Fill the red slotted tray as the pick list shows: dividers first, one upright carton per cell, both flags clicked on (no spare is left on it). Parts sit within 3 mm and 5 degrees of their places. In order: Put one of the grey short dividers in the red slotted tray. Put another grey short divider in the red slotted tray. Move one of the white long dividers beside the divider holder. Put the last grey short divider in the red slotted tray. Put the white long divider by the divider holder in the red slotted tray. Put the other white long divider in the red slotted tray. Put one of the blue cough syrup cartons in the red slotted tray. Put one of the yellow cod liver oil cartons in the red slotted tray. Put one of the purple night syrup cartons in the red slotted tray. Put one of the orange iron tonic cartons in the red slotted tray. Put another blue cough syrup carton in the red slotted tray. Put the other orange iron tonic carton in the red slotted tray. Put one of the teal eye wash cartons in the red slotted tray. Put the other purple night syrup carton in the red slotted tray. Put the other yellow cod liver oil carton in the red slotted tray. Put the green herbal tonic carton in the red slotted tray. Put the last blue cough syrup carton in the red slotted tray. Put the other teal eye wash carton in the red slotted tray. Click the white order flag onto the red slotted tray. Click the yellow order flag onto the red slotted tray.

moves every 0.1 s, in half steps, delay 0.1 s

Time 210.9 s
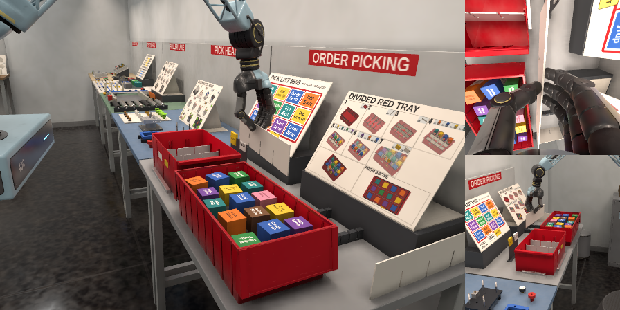C517 R515558527514599504593486534000t500488675i530508678m500508677r470508678e444425452

R412502598
R411502600500504500500e468512558
R411502600e469514556
R411496602500502500500r500485493e466516559
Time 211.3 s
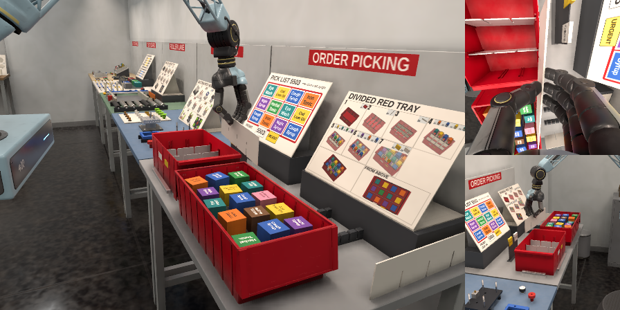C517 R499559545514599503594486532000t500488675i530508678m500508677r470508678e438426461

R409496601500504500500e463518562
R410500598500504500500e463520562
R415502593500504500500e464524559
R424502588
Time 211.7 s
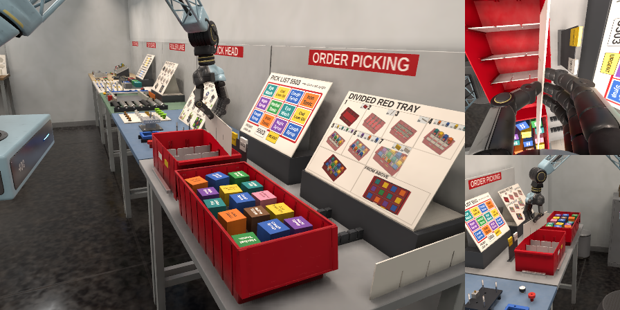C517 R479559567514599502595486529000t500488675i530508678m500508677r470508678e429431476

R443514565500502500500
R465524538
R485520514
hold
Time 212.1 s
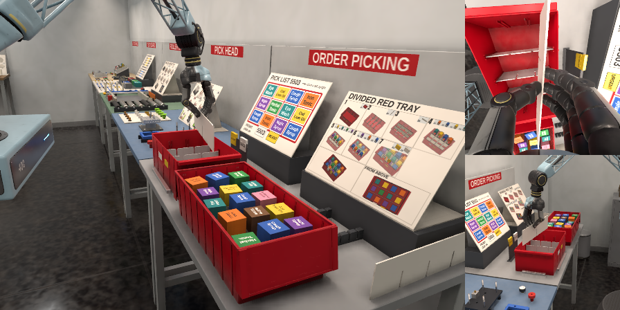C517 R469562579514599502595486528000t500488675i530508678m500508677r470508678e426436483

hold
Rm500489496
hold
hold
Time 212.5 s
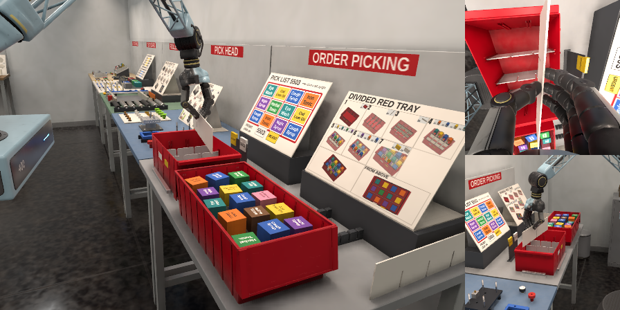C517 R469562579514599502595486528000t500488675i530508678m500508678r470508678e426435483

R500510500498500499500
R498522499
R496534499496492499500
R495536497498482501500
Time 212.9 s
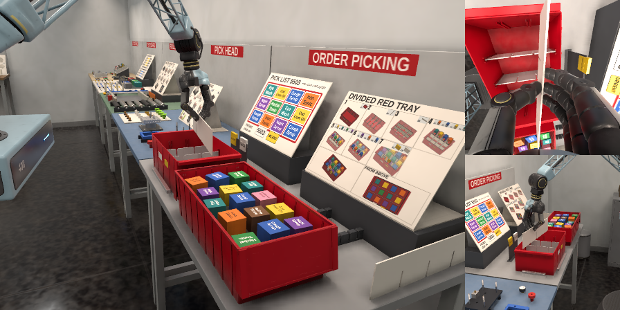C517 R468566579514599501594486530000t500488675i530508678m500508678r470508678e426437485

R493532496500478500500
R492528494500480500500
R491522496500486500500
R496518499
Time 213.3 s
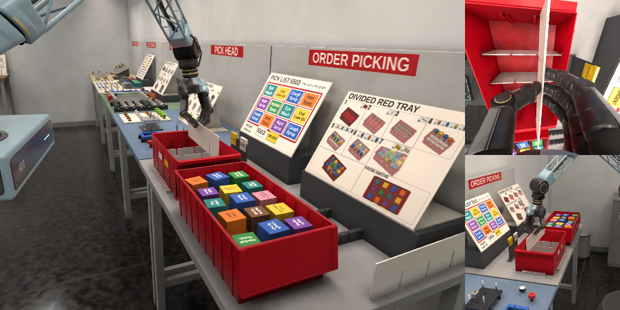C517 R467572579514599502590486542000t500488675i530508678m500508678r470508678e428439485

R500514500
R500514500
hold
hold
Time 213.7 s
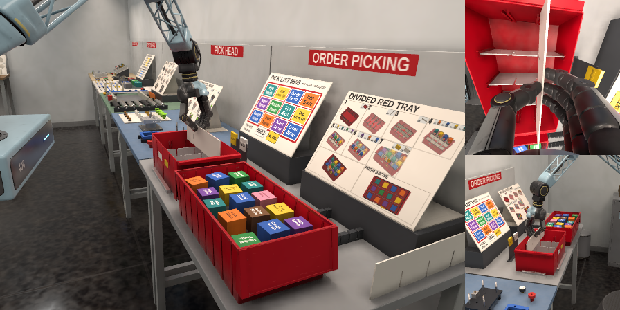C517 R467575579514599503589486543000t500488675i530508678m500508678r470508678e428440486

R499498498
hold
hold
R500510500
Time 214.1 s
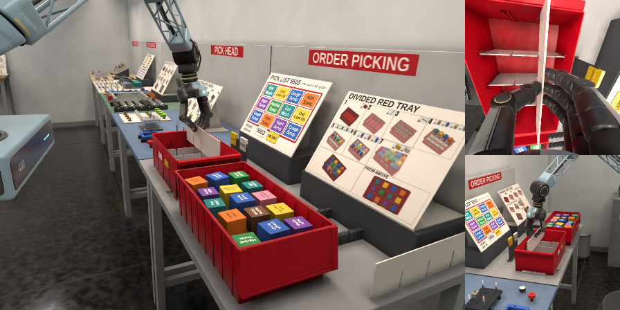C517 R467575579514599503589486543000t500488675i530508678m500508678r470508678e428440486

R500520500
R500530500
R500534500
R502546499
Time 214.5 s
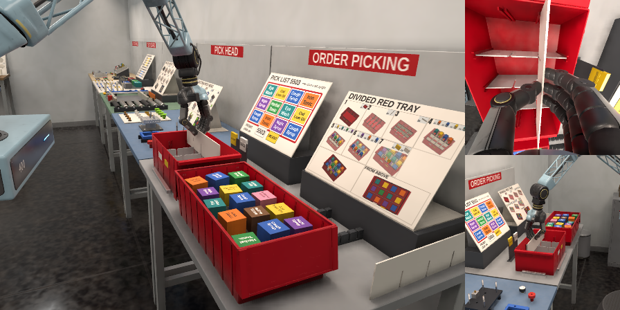C517 R467580579514599502589486543000t500488675i530508678m500508678r470508678e429442488

R502558499
R502566499
R500562500
R501550498e512528513
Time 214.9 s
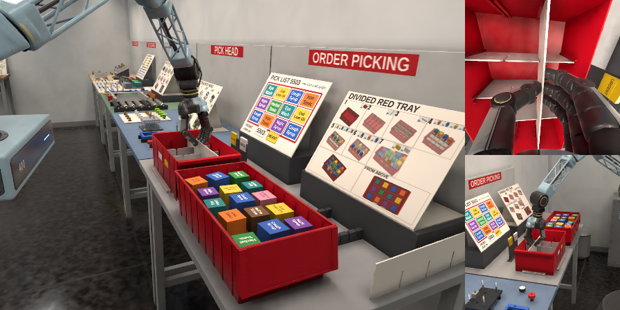C517 R467591579514599502589487543000t500488675i530508678m500508678r470508678e430448492

R502536499
R501524498
R500518500
R498512501
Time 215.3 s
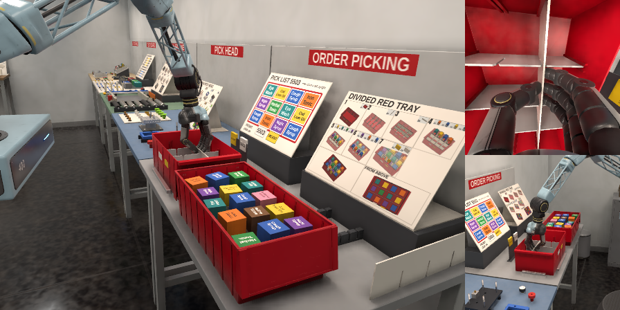C517 R467599579514599502589486543000t500488675i530508678m500508678r470508678e432453494

hold
R499500498
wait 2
R500498500
Rt500517492i500490497m500492497r500488495
R500496500t500506498i500497499m500497499r500496499
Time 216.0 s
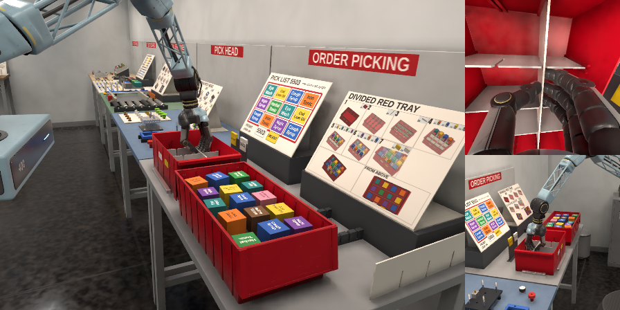C517 R467600579514599502589486543000t500488675i530509678m500508678r470508678e432454495

Rt500499500i500501500m500501500r500501500
hold
Rt500500499i500501499r500501499
Rt500500499m500501499
Rt500498500i500503500m500503500r500503500
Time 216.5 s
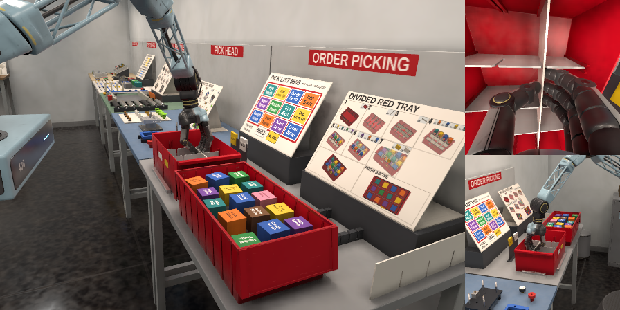C517 R467599579514599502589486543001t500486676i530510678m500510678r470510678e432453495

Rt500493500i500508500m500509500r500509500
Rt500490500i500508500r500509500
Rt500494500
Rt500498500r500503500
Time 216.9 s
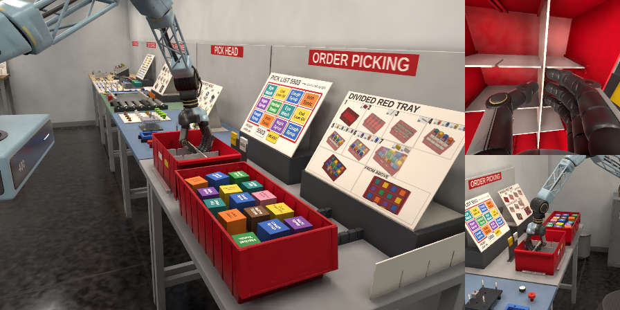C517 R467599579514599502589486543017t500478676i530518678m500518678r470518678e432453495

hold
R499496498
R499478498
R500454500
R501430498502502499500
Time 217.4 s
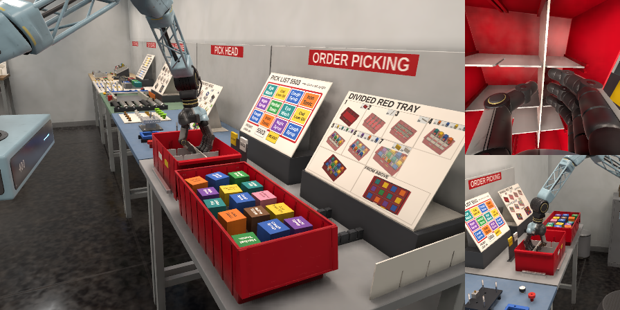C517 R467597579514599502589486543017t500479676i530519678m500519678r470519678e431451493

R508418490500506500500
R531424461501514502500
R557440433501522504500
R577466407503526503500
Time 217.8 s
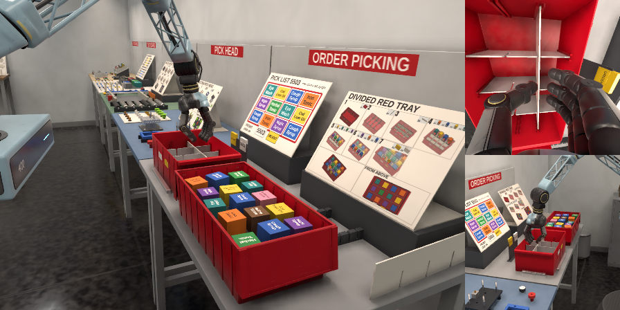C517 R471582574514599503592486537017t500479676i530519678m500519678r470519678e431441485

R579484400502526501500e535468439
R578498396501524502500e538476442
R582500397501524504500
R584500397501526504500
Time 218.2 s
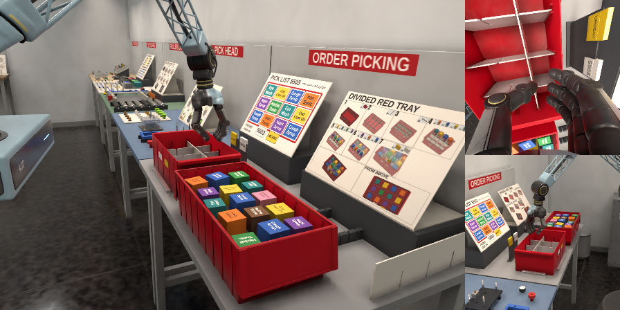C517 R486579554513599502597487520017t500479676i530519678m500519678r470519678e438435473

R585500401501526502500
R584500403501526502500m500499500r500499500
R586500403501524502500
R586498405502526501500
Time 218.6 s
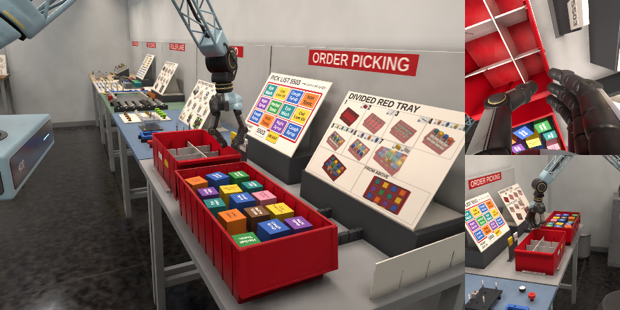C517 R501579537512599501599488504017t500479676i530519678m500519678r470519678e443433466

R584498405502526501500
R580500404501526502500
R580502402501524502500
R580502402501524502500e539508450
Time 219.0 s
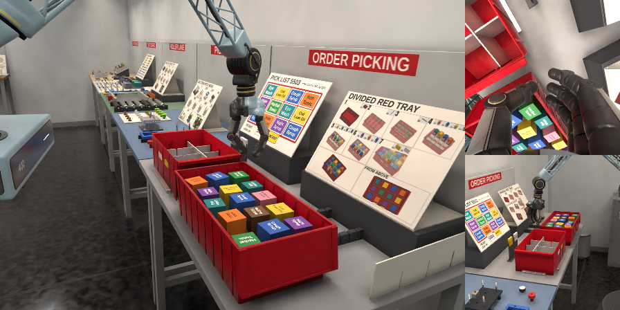C517 R518579518510599500599490487017t500479676i530519678m500518678r470518678e450433456

R581502402501526502500e540510448
R581500402501526502500
R581498402502526499500
R581496400502524499500
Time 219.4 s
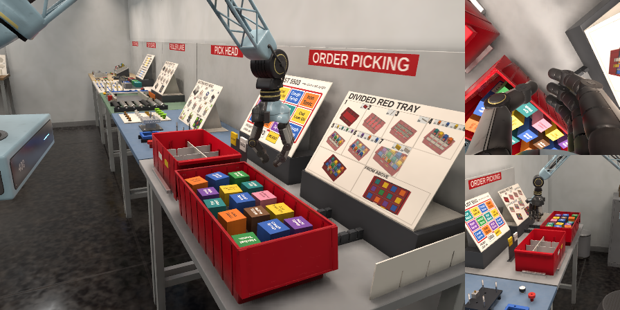C517 R536579496508600499594492467017t500479676i530519678m500518678r470518678e459435444

R581496400500524500500
R581498400501526502500
R581500400501526502500
R581498400500526500500
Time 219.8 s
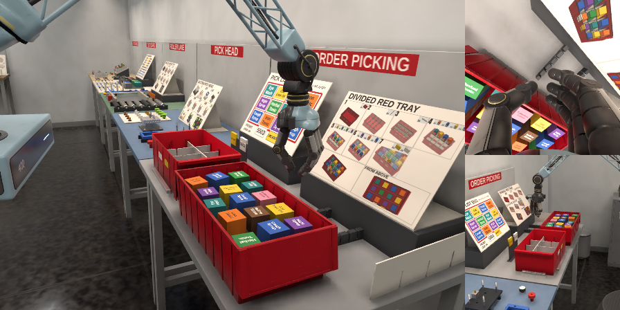C517 R552579476507600499587493451017t500479676i530519678m500518678r470518678e466439435

R581496402500524500500
R578498403500524500500e537534453
R578500403502526499500
R579504400502526499500
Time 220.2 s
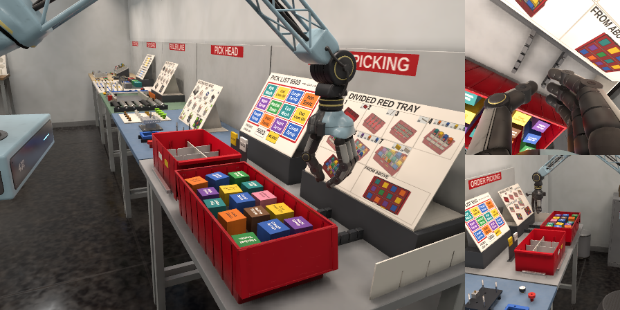C517 R566578458506600498579494439017t500479676i530519678m500518678r470518678e471444429

R582504404500526500500
R582504404500524500500
R581504402500524500500
R579506398500524500500
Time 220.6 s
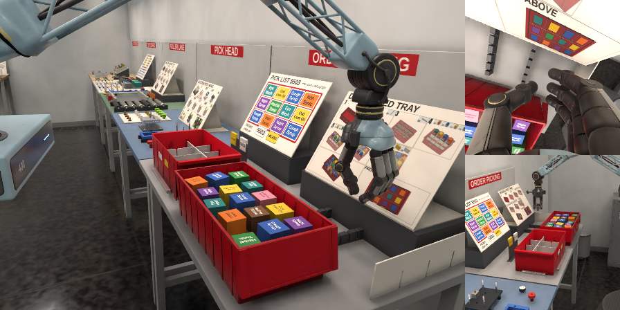C517 R585579436505600497565495424017t500479676i530519678m500518678r470518678e481457419

R577514401500526500500
R573532410499526498500
R566546420499524498500
R542552449499518498500
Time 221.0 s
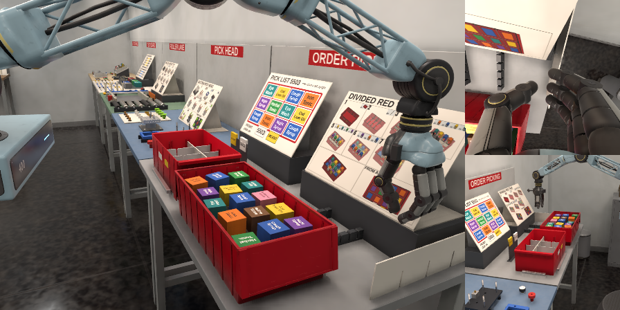C517 R600583417504600497550495414017t500479676i530519678m500518678r470518678e490475411

R522546475499512498500
R505526497
R501508502
hold
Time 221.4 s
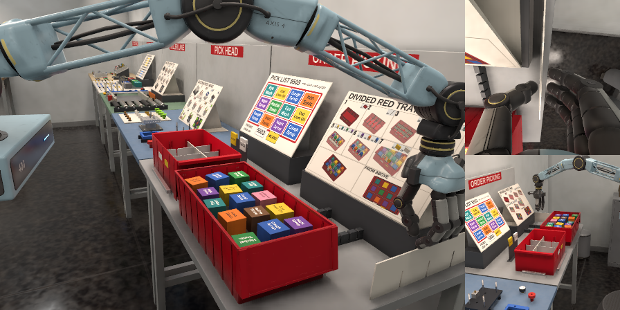C517 R604590412504600496544495410017t500479676i530519678m500518678r470518678e492483410

hold
R502516501
R504530501
R502540499
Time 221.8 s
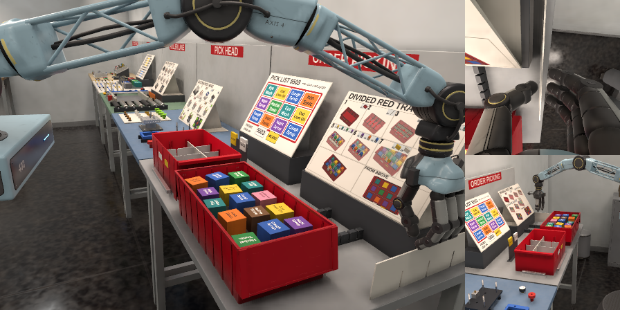C517 R604591412504600496544495410017t500479676i530519678m500518678r470518678e492483410

R500534500
R500530500500500500500
R500528500
R502518499
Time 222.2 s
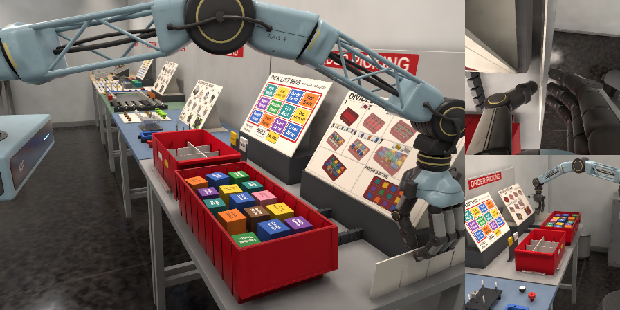C517 R604598412504600496544495410017t500479676i530519678m500518678r470518678e494488411

hold
hold
Rt500501500i500499500m500498500r500498500
Rt500504500i500496500m500495500r500495500
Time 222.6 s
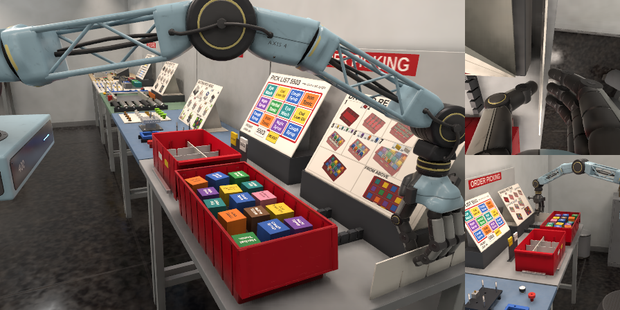C517 R605601412504600496544495410016t500479676i530519678m500518678r470518678e494490411

Rr500495500
Rt500504500i500495500m500495500r500495500
Rt500504500i500495500m500495500r500495500
Rt500504500i500495500m500495500r500495500
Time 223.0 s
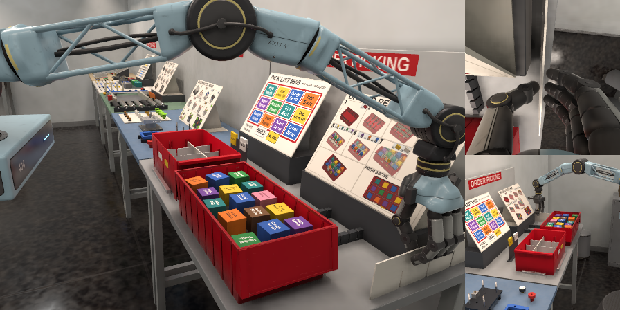C517 R605601412504600496544495410006t500483676i530514678m500512678r470512678e494489411

Rt500504500i500495500m500495500r500494500
Rt500504500i500495500m500496500
R500498500t500501500i500500499m500499500r500499500
R501488502t500509496i500497498m500495497r500495497
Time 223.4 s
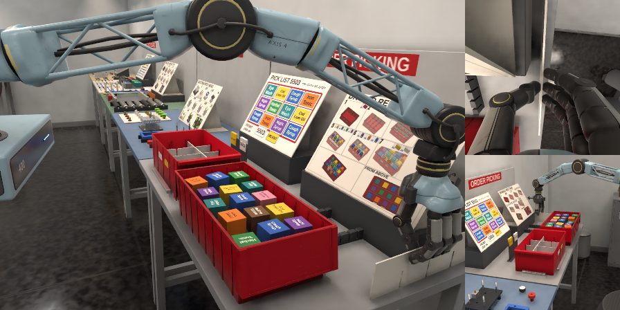C517 R605600412504600496544495410000t500485676i530509678m500509679r470509679e494489411

R501478502t500518491i500493496m500491495r500491495
R501472502t500523487i500489495m500488494r500488494
R500474500t500522488i500488495
R500484500m500488495
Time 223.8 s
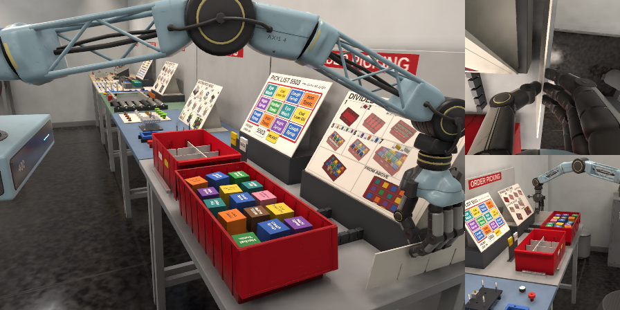C517 R605597412504600496544495410000t500488675i530509677m500508677r470507677e494488411

R500492500t500521489
hold
hold
hold
R500474500
